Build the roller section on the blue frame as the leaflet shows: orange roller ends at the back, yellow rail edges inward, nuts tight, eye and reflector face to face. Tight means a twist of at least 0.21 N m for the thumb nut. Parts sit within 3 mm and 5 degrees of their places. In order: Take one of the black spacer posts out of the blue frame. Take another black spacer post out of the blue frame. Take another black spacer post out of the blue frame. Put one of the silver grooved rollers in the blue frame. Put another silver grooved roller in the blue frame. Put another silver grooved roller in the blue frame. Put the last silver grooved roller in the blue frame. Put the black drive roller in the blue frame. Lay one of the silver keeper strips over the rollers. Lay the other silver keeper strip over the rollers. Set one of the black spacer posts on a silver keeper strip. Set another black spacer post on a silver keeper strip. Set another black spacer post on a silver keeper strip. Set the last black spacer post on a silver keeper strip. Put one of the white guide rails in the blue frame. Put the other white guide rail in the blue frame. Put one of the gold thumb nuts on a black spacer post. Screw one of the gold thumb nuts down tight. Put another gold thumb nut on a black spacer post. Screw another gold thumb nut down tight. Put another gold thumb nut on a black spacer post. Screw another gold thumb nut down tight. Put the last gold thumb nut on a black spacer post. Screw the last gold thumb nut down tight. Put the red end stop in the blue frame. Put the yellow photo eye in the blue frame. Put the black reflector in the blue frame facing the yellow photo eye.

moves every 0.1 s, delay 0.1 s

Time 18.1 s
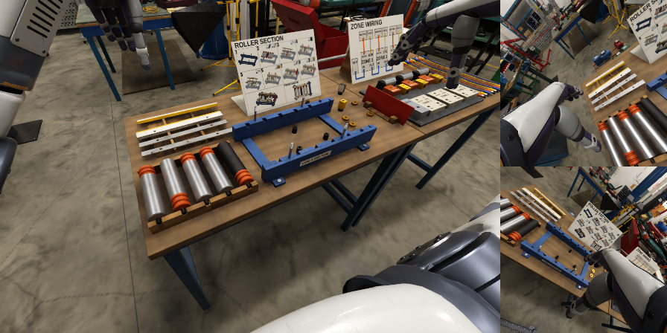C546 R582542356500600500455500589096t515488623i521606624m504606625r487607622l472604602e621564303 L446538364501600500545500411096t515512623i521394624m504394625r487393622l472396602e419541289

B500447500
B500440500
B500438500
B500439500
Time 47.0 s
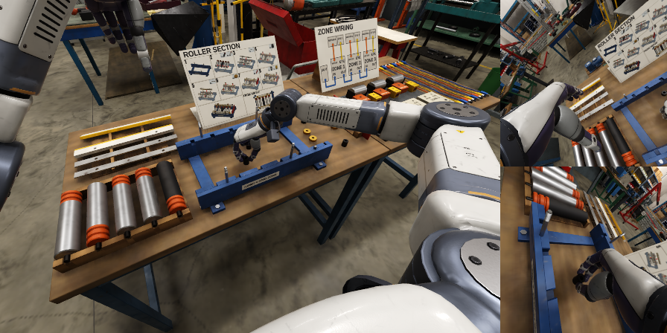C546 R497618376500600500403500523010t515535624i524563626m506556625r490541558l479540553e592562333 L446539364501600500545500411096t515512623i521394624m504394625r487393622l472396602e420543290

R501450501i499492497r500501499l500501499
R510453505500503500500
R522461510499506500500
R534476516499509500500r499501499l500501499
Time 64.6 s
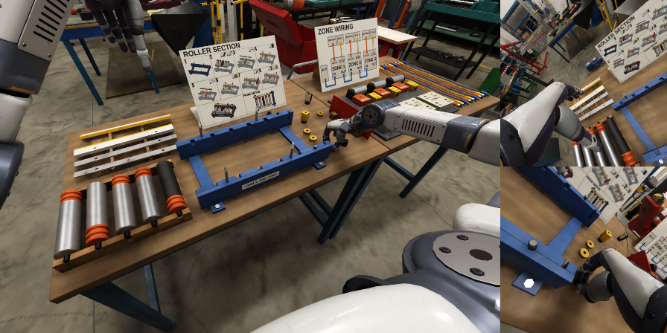C546 R574630401500600500455500589012t515532624i523558625m506560625r489543556l478541551e618558308 L446538364501600500545500411096t515512623i521394624m504394625r487393622l472396602e420542290

Rt500501500i500499500m500499500
Rt500498500i500502500m500502500
Rt500496500i500504500m500504500
Rt500490500i500513500m500511500r500499502l500499502
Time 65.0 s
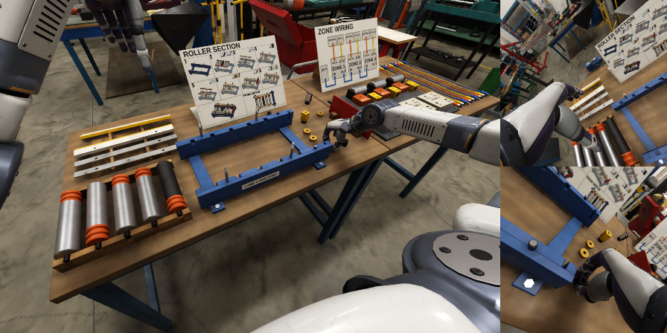C546 R574630401500600500455500589014t515530625i524559626m506561625r489543556l478541551e618558308 L446538364501600500545500411096t515512623i521394624m504394625r487393622l472396602e420542290

Rt500490500i500512500m500511500r501497503l501497503
Rt500495500i500508500m500507500r500498506l501498505
Rr500499504
Rr500500503
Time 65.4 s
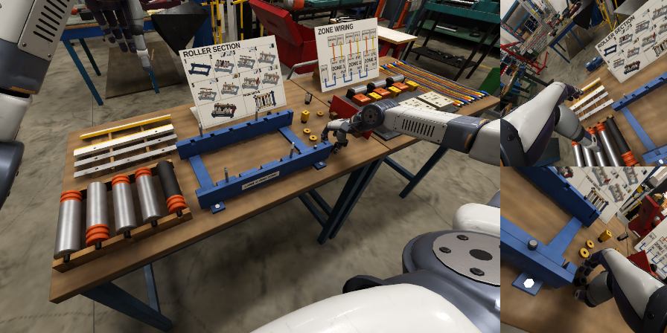C546 R574630401500600500455500589035t515521625i524571626m506572625r490540560l479539555e618558308 L446538364501600500545500411096t515512623i521394624m504394625r487393622l472396602e420542290

Rr500500502l500500502
Rr500500502
Rr500500502l500500502
Rr500500502
Rr500500502l500500502
Rr500500502
R500499500 L500500499
R500494499 L497500496
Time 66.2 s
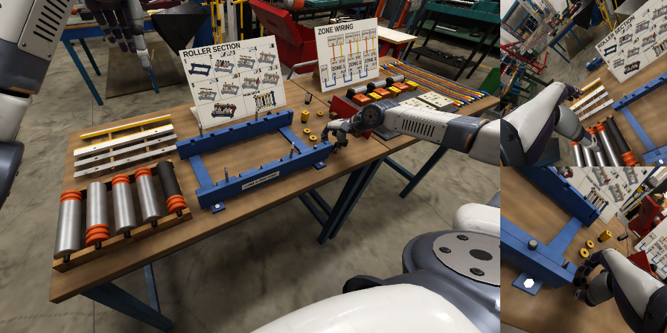C546 R574630401500600500455500589035t515522625i524572626m506572625r490540565l478539559e618558308 L446538364501600500545500411096t515512623i521394624m504394625r487393622l472396602e420542290

R501486499 L493500492501500501500e488501495
R502477500 L488500488502500501500e479500491
R501469501 L485500484502500501500e473499488
R500460501 L482500480502500501500e469500486
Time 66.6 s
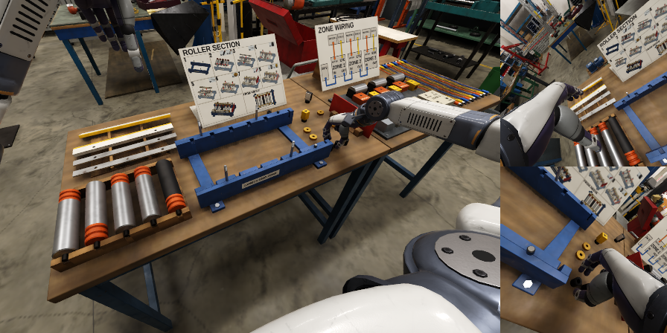C547 R574623401500600500455500589035t515522625i524572626m506572625r490540566l478539560e619556307 L443537361500600502545502411096t515512623i521394624m504394625r487393622l472396602e415541288

R499455500 L480502477502500501500e466500483
R499452500 L478502474503500501500e463498478
R497451499500499500500t500499500i500501500 L478501473503500501500e462494474
R490451497500497500500 L476501471503500502500e461491469
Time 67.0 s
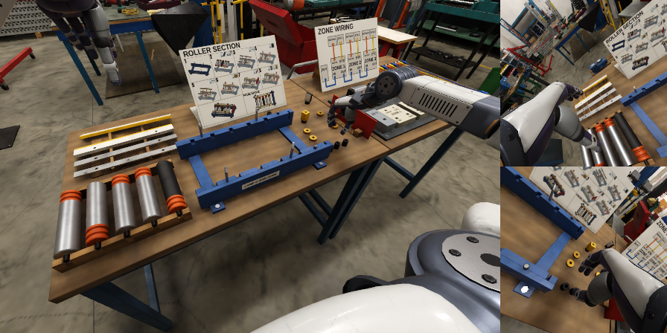C546 R574606401500600500455500589035t515522625i524572626m506572625r490540566l478539560e620554305 L435538352498600506545507411096t515512623i521394624m504394625r487393622l472396602e402542281

R481454493500493500500t500498500i500502500m500502500 L475502470503500502500e461489465
R467467488499489500500 L473502468504500502500e461490461
R456477485499485500500t500497500i500503500m500503500 L472501467504500501500e463488457
R450489483499483500500 L472502467503500501500e467488455
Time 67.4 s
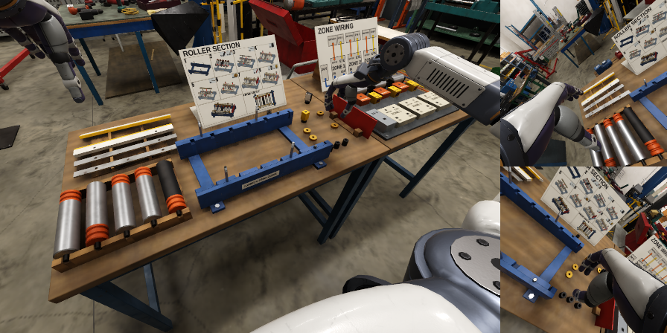C546 R565590397500600500446500584038t515520625i524573626m506574625r490540566l478539560e619554307 L424539340495599512545513412096t515512623i521394624m504394625r487393622l472396602e387539268

R450492483500482500500t500497500i500503500m500503500e490502515 L473503468503500501500e471494457
R451493482500482500500 L474501468503500502500
R451493480500482500500t500497500i500503500m500503500 L474501467503500502500
R451493480500482500500 L473502467503500502500
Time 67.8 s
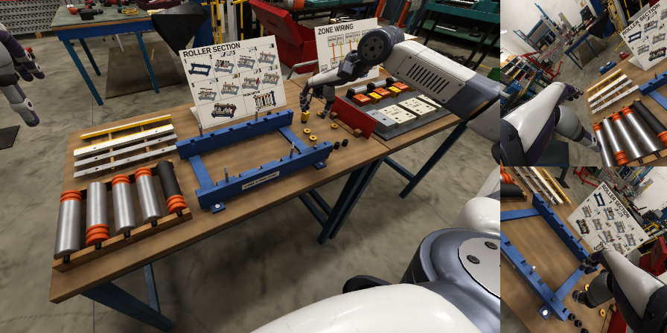C546 R545587390500600500427500568044t515517625i524577626m506577625r490540566l478539560e615555312 L414540327492598516545518412096t515512623i521394624m504394625r487393622l472396602e374536251

R450492481500482501500t500497500i500503500m500503500 L473502467504500502500
R449493482499482501500e479502523 L473501468504500502500
R448495482499482500500t500497500i500502500m500502500 L473500468503500502500
R448495482500483500500 L473501469503500502500
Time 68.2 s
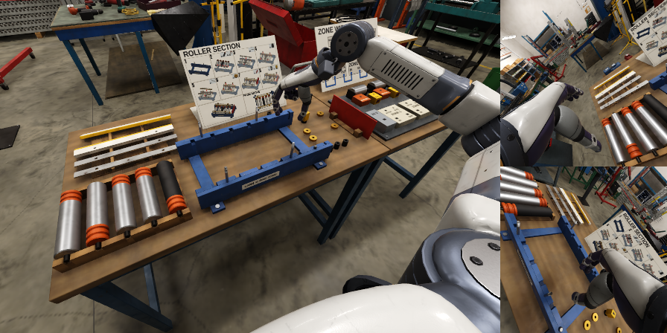C546 R528584384500600500414500551049t515515625i524579626m506579625r490540566l478539560e609556320 L404541316490597521544524413096t515512623i521394624m504394625r487393622l472396602e367541235

R450497482500484500500i500501500m500501500 L473501470503500502500
R451499480500484500500e472502522 L475501470504501502500e493508450
R450501480500484500500i500501500m500501500 L475501469504500502500
R449503479500484500500 L474501467504500502500
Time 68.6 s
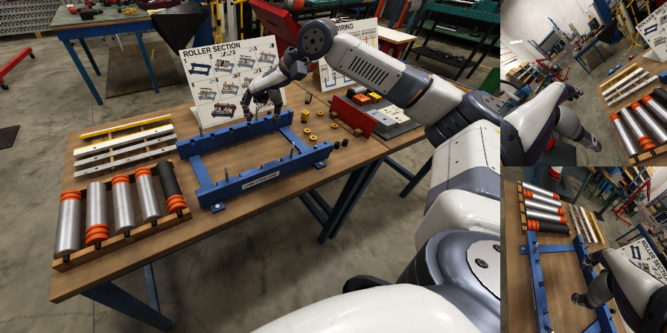C547 R505583375501600500404501527053t515513625i524581626m507581625r490540566l478539560e598557329 L392541302487595527543530415096t515512623i521394624m504394625r487393622l472396602e363545217

R449505480500484501500t500499500i500501500m500501500 L473501467504500501500
R450505480500484501500e464503519 L472502467503500501500
R451505480500484500500i500501500m500501500 L472501468503500502500e511507443
R452503479500484500500 L474501470503500502500
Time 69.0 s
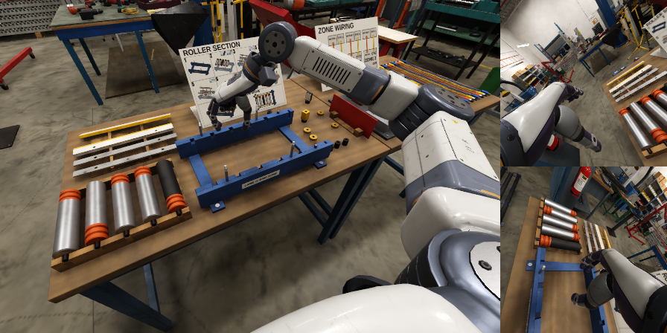C546 R485583367500600500400500505054t515512625i524581626m507582625r490540566l478539560e584557338 L382540289485594531542535416096t515512623i521394624m504394625r487393622l472396602e363547196

R453501479500484500500t500499500 L477500473504500502500
R457503480500485500500 L481503476503500501500
R460501483500487500500 L482502481503500501500e516501464
R465500487500489501500 L484502484502500501500
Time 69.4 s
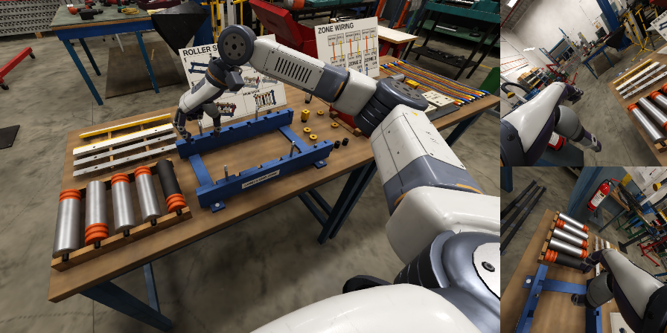C546 R467584359501600500401501484055t514512625i524582626m507582625r490540566l478539560e567558344 L373541279483592536541540418096t515512623i521394624m504394625r487393622l472396602e369550176

R471500489500491501500i500501500m500501500 L487502486502500501500
R480500491500494500500 L491501488
R486499493500496500500 L493500491501500500500
R493499497
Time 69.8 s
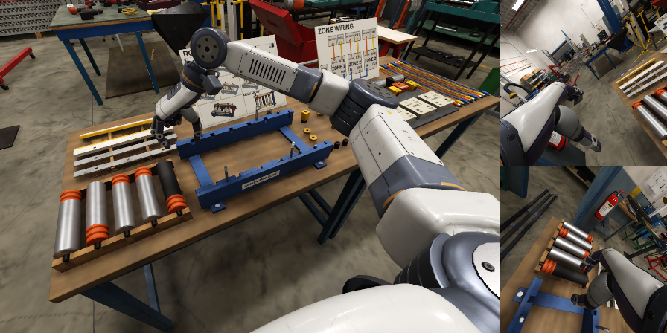C546 R457585355500600500404500473056t514511625i524583626m507583625r490540566l478539560e556558346 L368542274482591538541542419096t515512623i521394624m504394625r487393622l472396602e374551166

R497500499500499500500 L498500499
hold
hold
hold
B500504500
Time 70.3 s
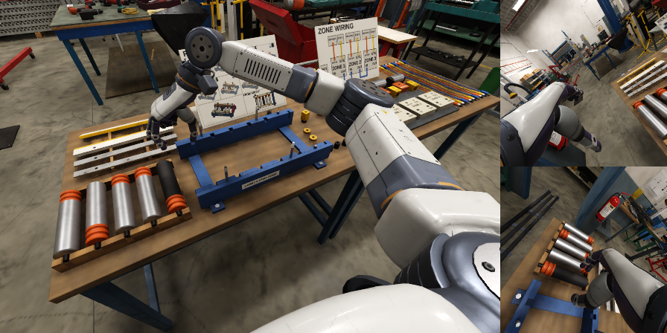C546 R455585354500600500404501471056t514511625i524583626m507583625r490540566l478539560e553558346 L367542273482591538541542419096t515512623i521394624m504394625r487393622l472396602e375551164

B500516500
B500533500
R496500498 B500545500
B500550500
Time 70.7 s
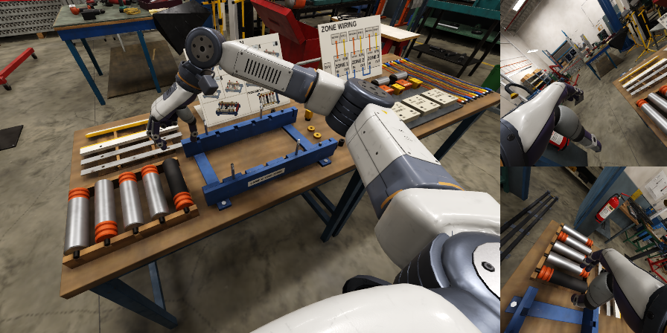C547 R455585354500600500404500471056t514511625i524583626m507583625r490540566l478539560e552558345 L367541273481591538541542419096t515512623i521394624m504394625r487393622l472396602e373551163

B500546500
B500535500
B500517500
hold
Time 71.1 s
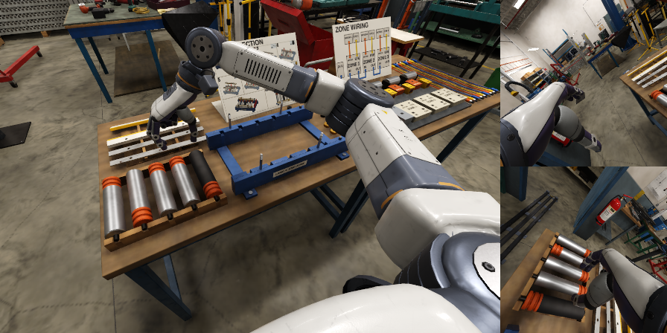C546 R456585354501600501404501471056t514511625i524583626m507583625r490540566l478539560e556558347 L367543273482591538541542419096t515512623i521394624m504394625r487393622l472396602e378551165

hold
hold
hold
hold
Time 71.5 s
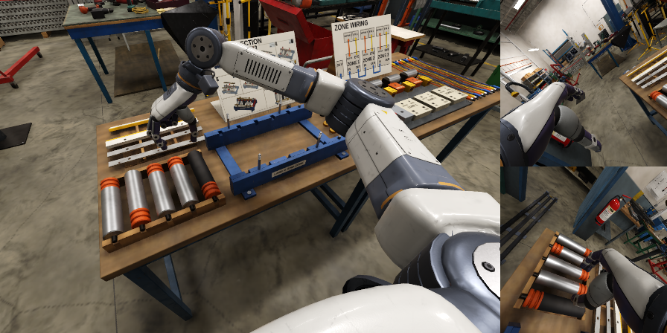C547 R455585354500600500404500472056t514511625i524583626m507583625r490540566l478539560e553558345 L367542273482591538541542419096t515512623i521394624m504394625r487393622l472396602e374551164

hold
hold
hold
hold
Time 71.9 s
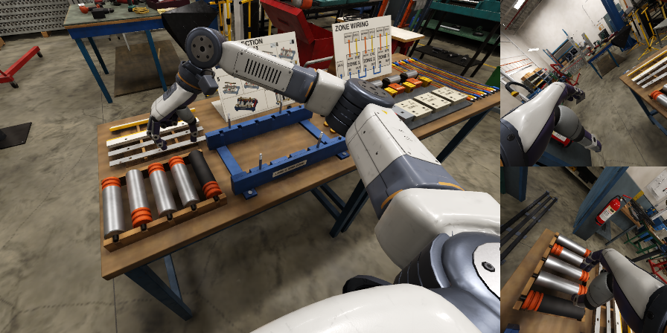C546 R455585354500600500404501471056t514511625i524583626m507583625r490540566l478539560e554558346 L367542273482591538541542419096t515512623i521394624m504394625r487393622l472396602e375551164

hold
R494502497
R488503495500499499500
R480505492501498498500
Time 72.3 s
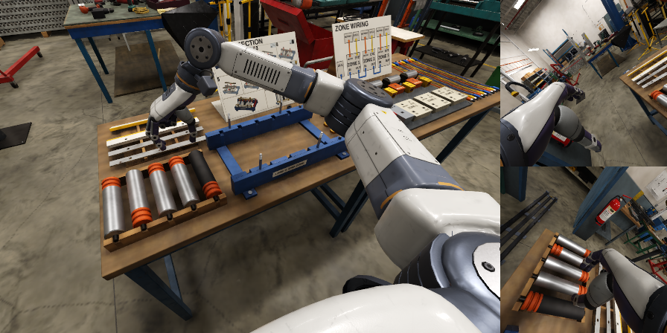C546 R454585354500600500404501471056t514511625i524583626m507583625r490540566l478539560e553558346 L367542273482591538541542419096t515512623i521394624m504394625r487393622l472396602e375551164

R474506490501497498500t501501500m500499500
R465507486501497498500t501500500i500499500
R459508485501496498500t500501500
R455509483501496497500t500500499e454496495
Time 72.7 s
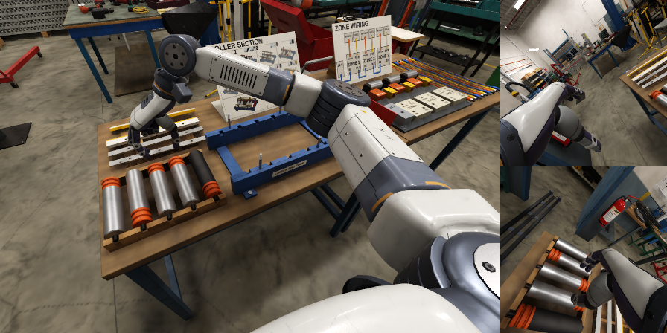C546 R445587350503600501405503468056t515512625i524583626m507582625r490540566l478539560e543558346 L367542273482591538541542419096t515512623i521394624m504394625r487393622l472396602e375551164

R455511482501496497500t500501500m500499500 Le500500500
R453511481502496497500
R453510481502496498500t500501500i500499500
R453513480502496497500
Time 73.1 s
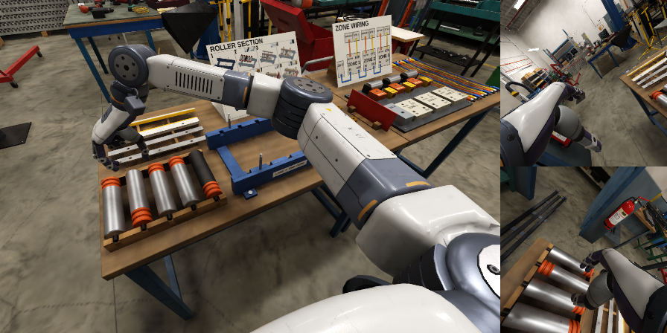C547 R425592342508600503408509462054t515512624i524582626m507581625r490540566l478539560e524556343 L367542273482591538541542419096t515512623i521394624m504394625r487393622l472396602e375551164

R452513481502496497500t500501500m500499500
R454518481501496497500t500499500e450498473
R460524483501496498500t500499500e457499473 Le500500500
R474530490
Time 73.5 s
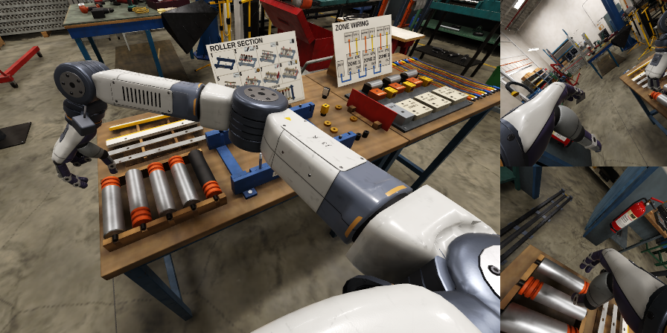C546 R407597335512599505411513457053t515513624i524581626m507581625r490540566l478539560e503554333 L367541273482591538541542419096t515512623i521394624m504394625r487393622l472396602e375550165

R488535496501498500500
R500537500
R503531500
R503522501
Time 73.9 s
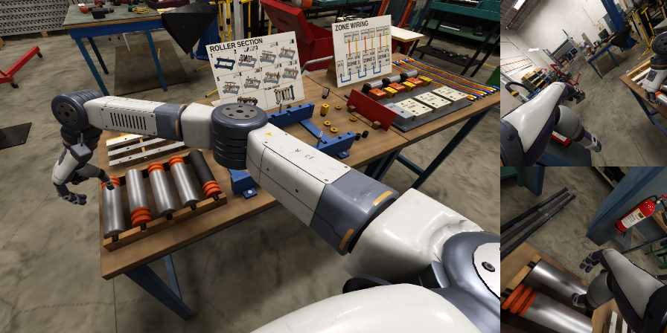C546 R402611333513599506412514455054t515512624i524581626m507581625r490540566l478539560e494560327 L367542273482591538541542419096t515512623i521394624m504394625r487393622l472396602e375550164

R502515500
R501507499
hold
hold
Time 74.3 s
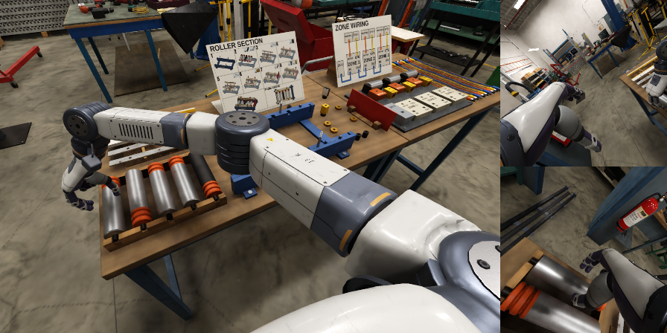C546 R403616333513599506412514455054t515512624i524581626m507581625r490540566l478539560e496564328 L367542273482591538541542419096t515512623i521394624m504394625r487393622l472396602e375550164

R501505501
R502511501e502502501
R503514500
R502513500500501500500
R502513501
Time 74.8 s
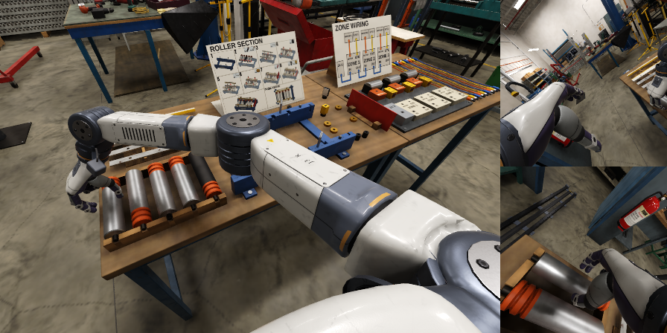C546 R403620333513599506412514455054t515512624i524581626m507581625r490540566l478539560e497565328 L367542273482591538541542419096t515512623i521394624m504394625r487393622l472396602e375550164

R502513501
R503512501
R503511500
R502508501
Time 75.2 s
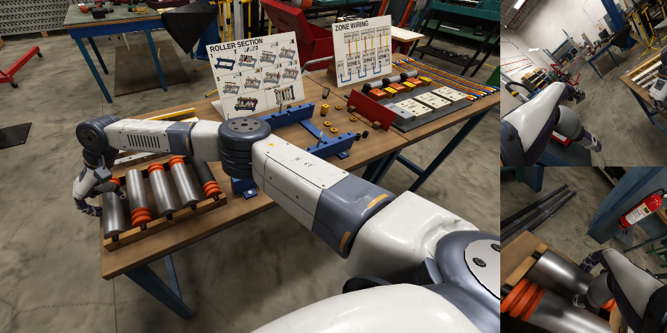C546 R404625333513599506411514456054t515512624i524581626m507581625r490540566l478539560e498568328 L367542273482591538541542419096t515512623i521394624m504394625r487393622l472396602e375550164

hold
Rt500499500
hold
R500499500
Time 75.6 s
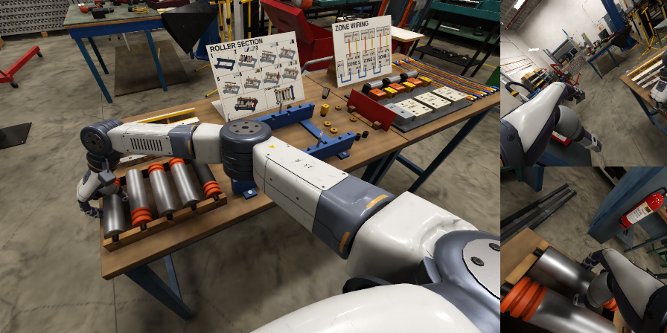C546 R405627333513599506411514456052t515514624i524581626m507581625r490540566l478539560e498569328 L367542273482591538541542419096t515512623i521394624m504394625r487393622l472396602e376550164

hold
Rt500498501
R500499500
hold
hold
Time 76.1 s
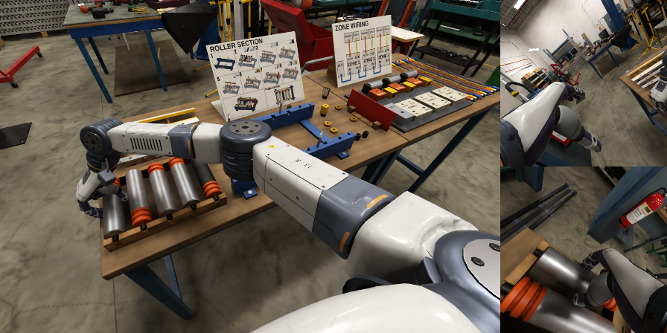C546 R404626333513599506411514456052t515513625i524581626m507581625r490540566l478539560e498569328 L367542273482591538541542419096t515512623i521394624m504394625r487393622l472396602e376550164

hold
Rt500503500i500495500m500495500
Rt500504500
Rt500504499i500495500m500495500
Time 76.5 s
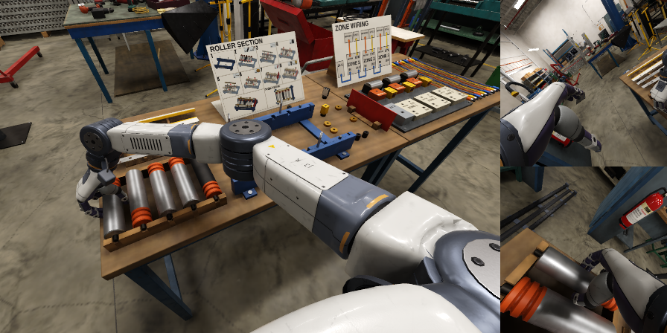C546 R404626333513599506411514456049t515514625i524579626m507578625r490540566l478539560e498569328 L367542273482591538541542419096t515512623i521394624m504394625r487393622l472396602e375550164

Rt500505499i500494500m500498500
Rt500505500i500499500m500499500
Rt500512498i499494499m500493498r500500499l501500499
Rt502525494i499487497m499487496r500500497l501500497
Rt503535489i498481496m499482494
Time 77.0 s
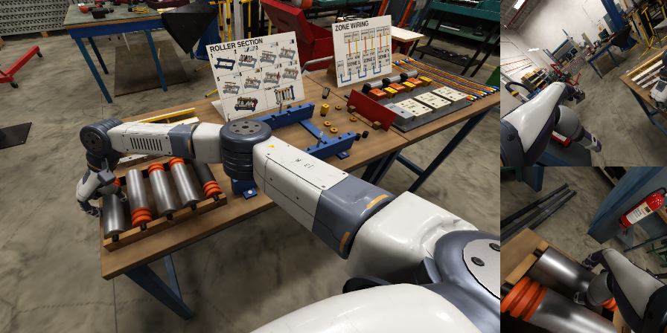C546 R404626333513599506411514456043t515518625i524576626m507576626r490540566l479539559e498569328 L367542273482591538541542419096t515512623i521394624m504394625r487393622l472396602e375550164

Ri498482496r500500497
Rt503535488i498480495m499481494r500500497l501500497
hold
Rr500500497
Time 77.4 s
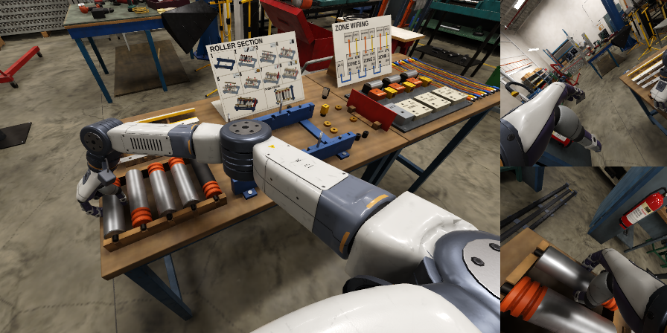C546 R405627333513599506411514456040t515520624i523575625m506575625r490540562l479539556e498569328 L367542273482591538541542419096t515512623i521394624m504394625r487393622l472396602e375550164

Rm500481494r500501497l500500498
hold
R499497500
R499494500r500501498l500501499
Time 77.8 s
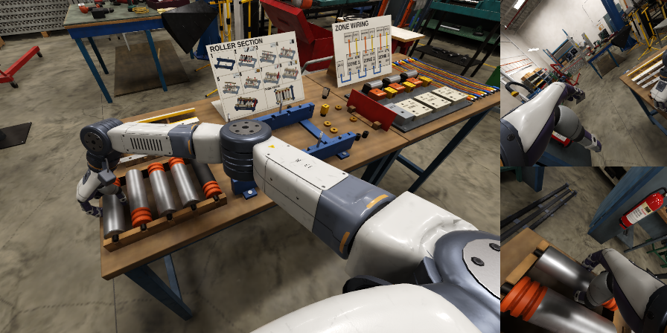C547 R405627333513599506411514456040t515519624i524575625m507575625r490541559l479539553e498569328 L367542273482591538541542419096t515512623i521394624m504394625r487393622l472396602e375550164

R500491500
R500489500
R500485499r499501499l500501499
R500480499
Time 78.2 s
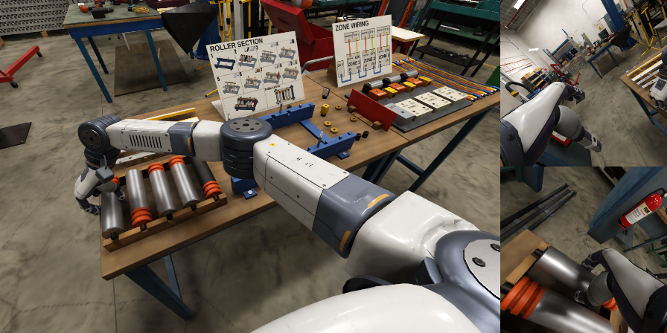C547 R405625334513599506411514456040t515519624i524575625m507575625r490541557l479540552e498568328 L367542273482591538541542419096t515512623i521394624m504394625r487393622l472396602e376550164

R499474499
R500473499
R500473499
R501475500e501485503
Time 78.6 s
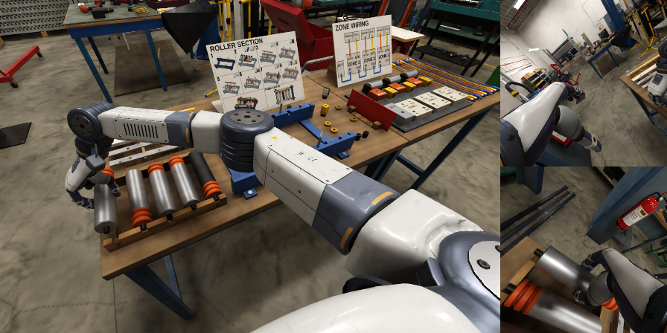C547 R404615333513599506411514456040t515519624i524575625m507575625r490542557l478541551e498564329 L367542273482591538541542419096t515512623i521394624m504394625r487393622l472396602e376550164

R500480500
R500489499
R500495499
hold
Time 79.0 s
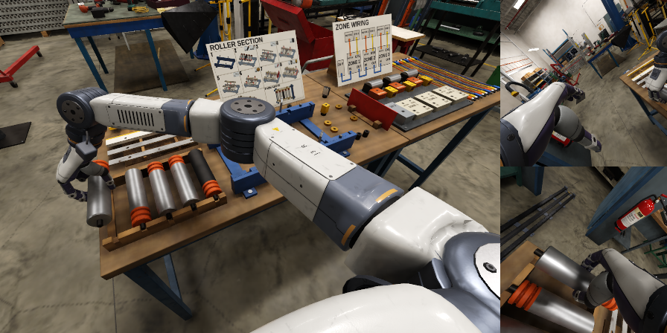C547 R404608333513599506411514456040t515519624i524575625m507575625r490542557l478541551e498559330 L367541273482591538541542419096t515512623i521394624m504394625r487393622l472396602e375550165

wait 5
R502491500
R503483501
R505474503
R508469504e507482506
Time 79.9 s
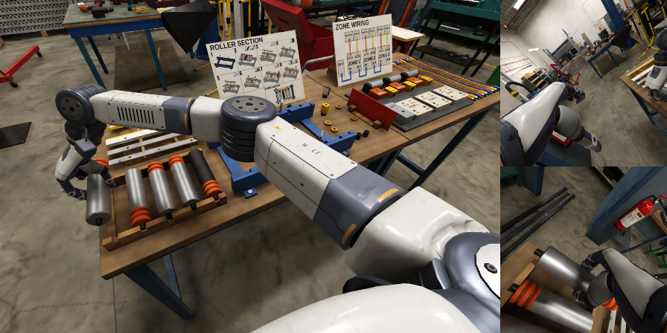C547 R405607333513599506411514456040t515519624i524575625m507575625r490542557l478541551e499558330 L367541273482591538541542419096t515512623i521394624m504394625r487393622l472396602e375550164

R514463508
R522460511e520477512
R534467518
R543477522
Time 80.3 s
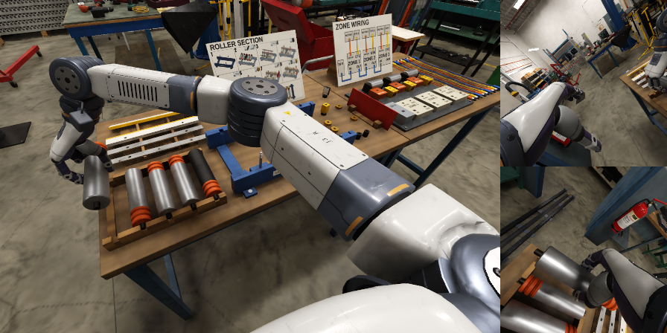C547 R409595336513599506411514456040t515519624i524575625m507575625r490542557l478541551e504550334 L367541273482591538541542419096t515512623i521394624m504394625r487393622l472396602e375550165

R548490526e545498520
R548496527500500500500 Le499502502
R547500528e544502514
R547499528
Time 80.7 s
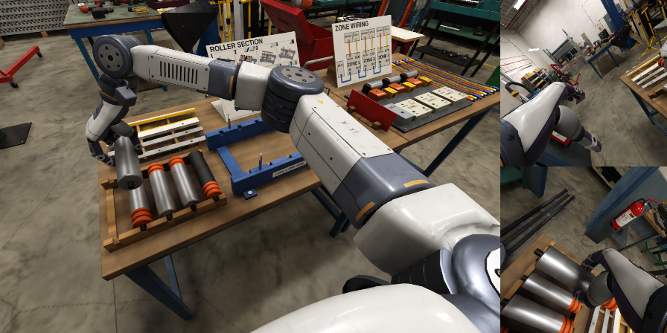C547 R428589346512599507411514456040t515519624i524575625m507575625r490542557l478541551e520550341 L367542273482591538541542419096t515512623i521394624m504394625r487393622l472396602e375550164

R548495527
R550496524
R550497525e542501505
R549498526 Le499502501
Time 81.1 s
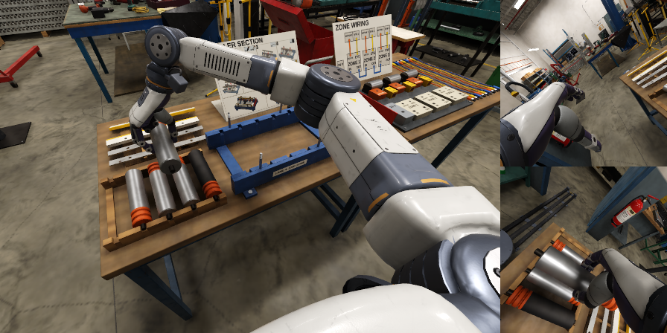C547 R444588356512599507411514456040t515519624i524575625m507575625r490542557l478541551e538551345 L367541273482591538541542419096t515512623i521394624m504394625r487393622l472396602e375550164

R548499526e537500500
R548500525 Le498506504
R547496526
R549496525
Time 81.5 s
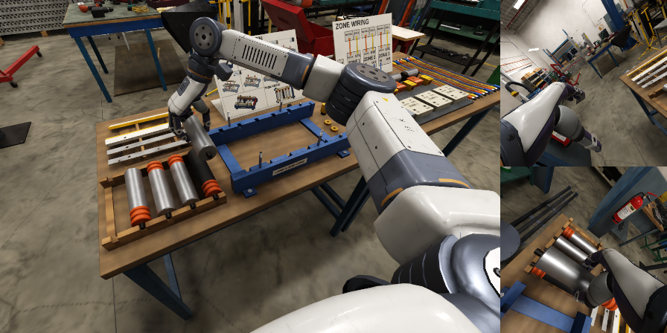C547 R466587367512599507411514456040t515519624i524575625m507575625r490542557l478541551e553551345 L367540273482591538541542419096t515512623i521394624m504394625r487393622l472396602e375550165

R550498525
R549499525
R549500527e526500494
R550498528501500500500
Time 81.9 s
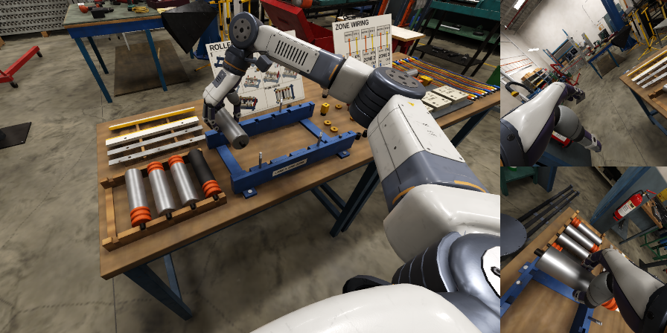C547 R486588378512599507411514456040t515519624i524575625m507575625r490542557l478541551e565553344 L367541273482591538541542419096t515512623i521394624m504394625r487393622l472396602e375550164

R550499529
R549500528
R548500527e512497496
R547498526 Le499503502
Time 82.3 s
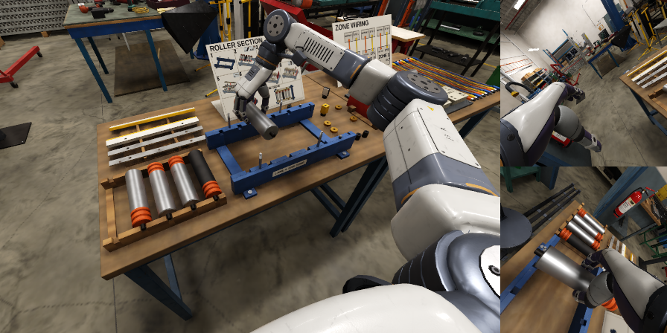C547 R503589388512599507411514456040t515519624i524575625m507575625r490542557l478541551e573554342 L367541273482591538541542419096t515512623i521394624m504394625r487393622l472396602e375550164

R548496524e507494498
R547497523 Le498504503
R544504523
R536518520
